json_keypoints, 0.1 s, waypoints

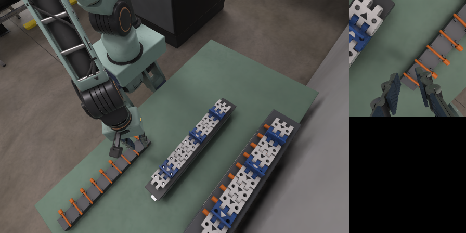R 329 -231 123, 0 0 -100, -58 -82 0, 31. Base. Camera 598 -273 708, -36 30 -88, 74 66 -8
{"arm": {"points": [329.5, -230.2, 243.0, 344.1, -210.1, 122.9, 314.9, -251.5, 123.1]}, "base": [0.0, 0.0, 0.000]}

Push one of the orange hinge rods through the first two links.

{"arm": {"points": [256.8, -211.4, 208.6, 256.2, -186.1, 88.6, 256.0, -236.7, 88.6]}, "base": [-0.4, -0.7, 0.000]}
